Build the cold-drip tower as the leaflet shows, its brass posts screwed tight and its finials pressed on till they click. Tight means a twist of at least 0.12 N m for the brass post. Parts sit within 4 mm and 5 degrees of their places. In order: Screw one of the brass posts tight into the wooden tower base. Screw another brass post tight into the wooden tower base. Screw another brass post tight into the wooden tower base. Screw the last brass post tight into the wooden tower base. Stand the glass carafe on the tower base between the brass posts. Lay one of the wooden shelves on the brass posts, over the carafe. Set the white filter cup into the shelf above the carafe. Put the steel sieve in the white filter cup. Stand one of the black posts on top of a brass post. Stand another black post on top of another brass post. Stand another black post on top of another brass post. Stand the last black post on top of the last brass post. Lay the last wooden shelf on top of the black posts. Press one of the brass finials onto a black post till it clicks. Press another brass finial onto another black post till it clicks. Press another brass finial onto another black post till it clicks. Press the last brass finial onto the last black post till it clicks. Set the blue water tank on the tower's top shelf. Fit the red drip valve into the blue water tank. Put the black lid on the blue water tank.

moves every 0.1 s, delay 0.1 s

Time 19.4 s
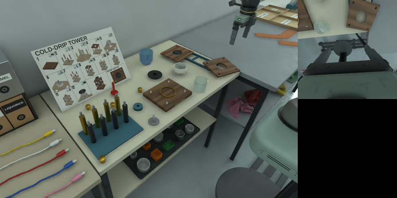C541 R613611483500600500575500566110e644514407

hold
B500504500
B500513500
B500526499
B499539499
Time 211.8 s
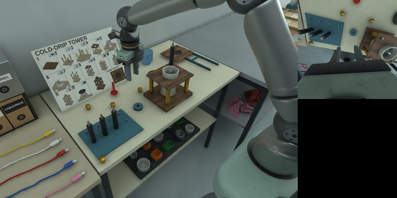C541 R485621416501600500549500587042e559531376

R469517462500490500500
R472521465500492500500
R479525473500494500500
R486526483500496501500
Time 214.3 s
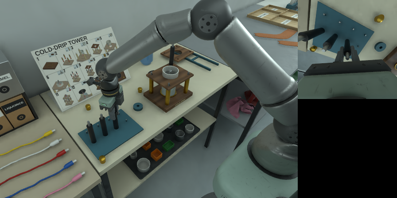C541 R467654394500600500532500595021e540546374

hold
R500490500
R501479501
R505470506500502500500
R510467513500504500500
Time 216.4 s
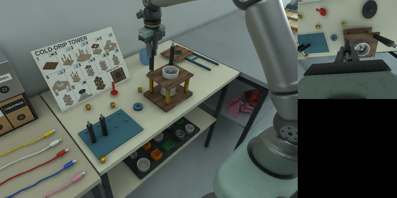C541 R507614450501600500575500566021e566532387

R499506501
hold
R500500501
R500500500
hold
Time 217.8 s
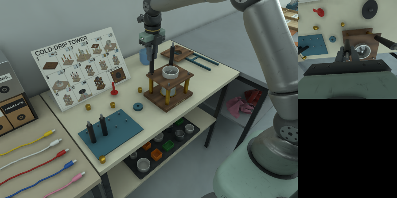C541 R507619451500600501575499566021e565533388

R500505499
R500505499
R501505500
R501504500
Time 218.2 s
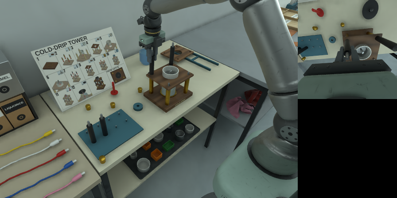C541 R506621450500600501575499566021e565533388

R501504500
hold
R500500500500500500500
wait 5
R500500500500500499515
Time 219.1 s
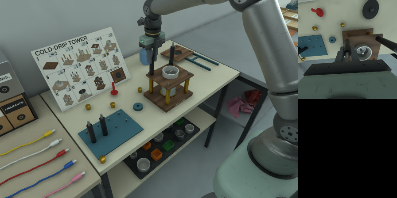C541 R507622451500600501575499566021e565533388

hold
hold
hold
hold
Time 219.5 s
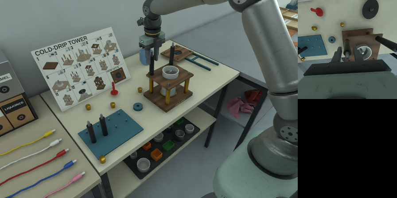C541 R507622451501600501575499566036e565533388

hold
hold
R500488500
R500474500
R500465499
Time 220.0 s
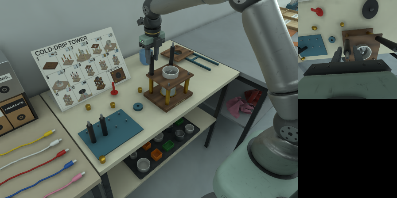C541 R507620451501600501575499566036e565533388

R497464497500499500500
R487474484499496500500
R477487469499493500500
R470501461500491500500
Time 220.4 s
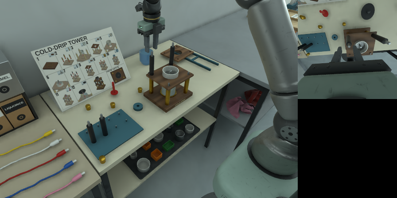C541 R504606448500600501573499568036e567530384

R469510458500491500506
R469515458500491499500
R468517458500490500500
R468519458500490500500
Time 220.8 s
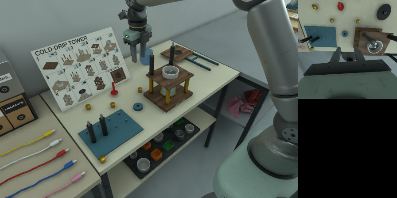C541 R491609430501600501563499577042e562530378

R470520459500491500500
R470520459499491500500
R470519459499491500500
R469519459500491500500
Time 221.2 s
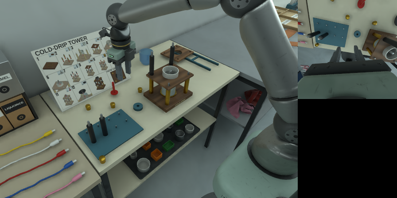C541 R477617411501600501551499586042e555533374

R469518460500491500500
R470520461500491500500
R472523464500491500500
R479526472500493500500
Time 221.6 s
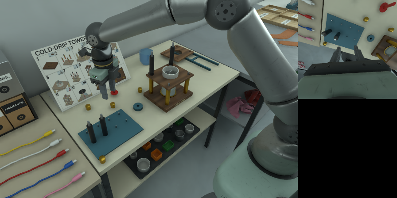C541 R464626393501600501539499592042e545539370

R488527483500496501500
R495521492
R499513498
R500506501
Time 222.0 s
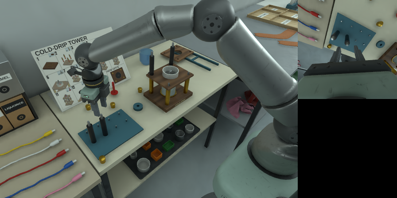C541 R457637384501600501532499595042e539544368

hold
hold
hold
R500512502
R501524502499500500500
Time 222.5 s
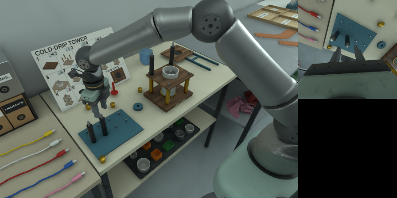C541 R457638385501600501532499595042e538545368

R501530501
R501528500
R500521499
R500513500
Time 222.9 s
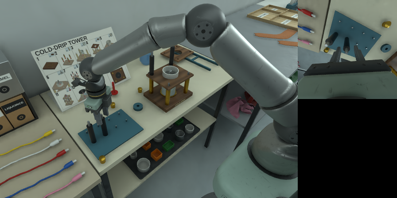C541 R458650385501600500532500595042e535549370

R500507500
R499503500
hold
hold
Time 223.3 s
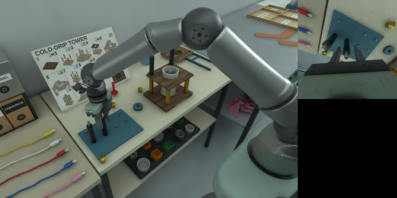C541 R457654385501600500532500595042e534551370

R500500500500500500468
hold
hold
hold
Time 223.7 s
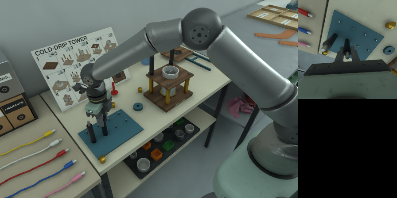C541 R457654385501600500532500595021e534551370

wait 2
R500489500
R502478501
R510468507500502500500
R520464514500504500500
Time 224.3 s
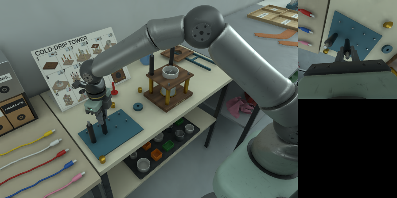C541 R458649385501600500532500595021e536548370

R530466522500506500500
R535472527500508500500
R538475528500508500500
R541475527500508499500
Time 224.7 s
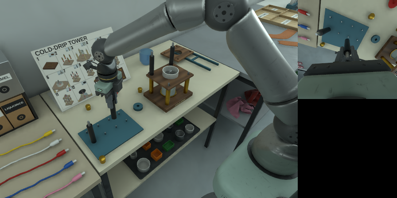C541 R470635394500600500541500591021e547537371

R542476527500509499500
R541478527500509499500
R540478527500508500500
R539478527500509500500
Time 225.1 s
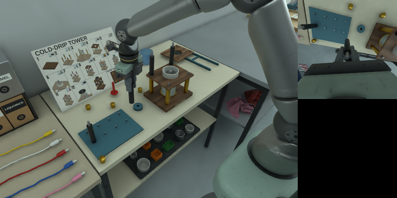C541 R488624406500600500552500585021e561527371

R540479529500509499500
R540481530500508499500
R541483531500509500500
R542484532500509500500
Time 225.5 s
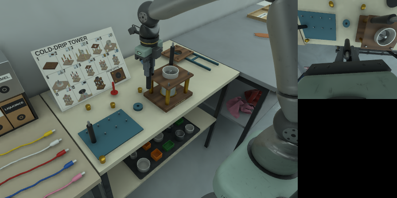C541 R506615419501600500563500578021e573521371

R543486532500509500500
R544487532500509500500
R545491532500510499500
R545496532500510499500
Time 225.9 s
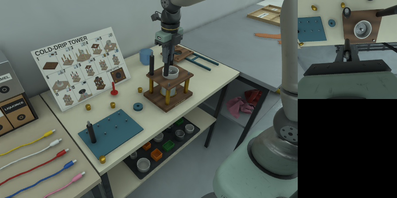C541 R525609433500600500573500568021e582519371

R545502532500509500500
R544507530500509500500
R535513524500507500500
R524516517500505500500
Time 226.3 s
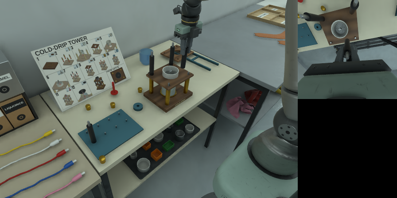C541 R545609447500600499583500556021e586519374

R513514508
R505511502
R500506499501501499500
R499503499
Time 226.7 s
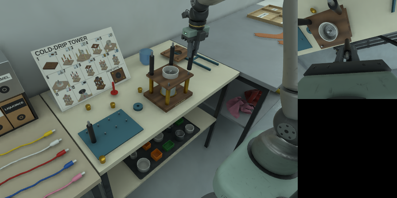C541 R552615452500600499585500553021e587520377

R499501500500500500500
R500500500
hold
hold
